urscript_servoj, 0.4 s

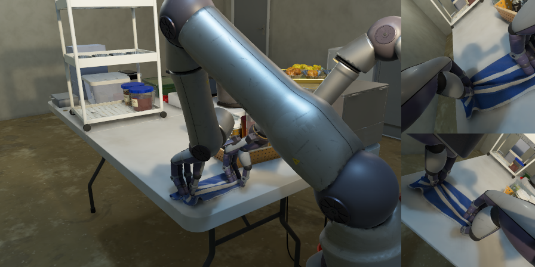R joints -36 66 96 -110 14 108, 513 223 20, -8 3 -100, 85 53 -5, 19, tips 16 33 137, 24 69 138, 6 69 138, -13 70 134. L joints 25 33 132 -154 38 148, 492 369 22, 2 3 -100, -88 -47 -3, 0, tips 16 -44 138, 23 -58 138, 5 -56 139, -12 -53 134. Camera -368 519 481, 93 -20 -32, -22 -98 -3
servoj([-0.6303, 1.1533, 1.6703, -1.9179, 0.2524, 1.8874]) # right
rq_move(208) # right
set_thumb([0.016, 0.033, 0.137]) # right
set_index([0.024, 0.069, 0.138]) # right
set_middle([0.006, 0.069, 0.138]) # right
set_ring([-0.013, 0.070, 0.134]) # right
servoj([0.4349, 0.5844, 2.3086, -2.6816, 0.6650, 2.5747]) # left
rq_move(255) # left
set_thumb([0.016, -0.044, 0.138]) # left
set_index([0.023, -0.058, 0.138]) # left
set_middle([0.005, -0.056, 0.139]) # left
set_ring([-0.012, -0.053, 0.134]) # left

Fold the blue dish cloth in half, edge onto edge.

servoj([-0.6298, 1.1543, 1.6701, -1.9169, 0.2517, 1.8868]) # right
set_middle([0.005, 0.070, 0.138]) # right
set_ring([-0.013, 0.069, 0.134]) # right
servoj([0.3793, 0.5299, 2.2528, -2.4662, 0.5493, 2.3936]) # left
set_thumb([0.019, -0.070, 0.129]) # left
set_index([0.022, -0.044, 0.133]) # left
set_middle([0.005, -0.047, 0.135]) # left
